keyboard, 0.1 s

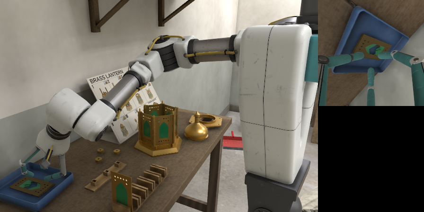R -357 443 660, -49 81 32, -77 -57 29, 35, tips 0 -24 200, 21 12 200, -20 12 200. Base. Camera 511, 0 33 94, 100 1 0

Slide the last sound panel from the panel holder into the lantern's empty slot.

> d10 r10 s4 i1 q3 l2
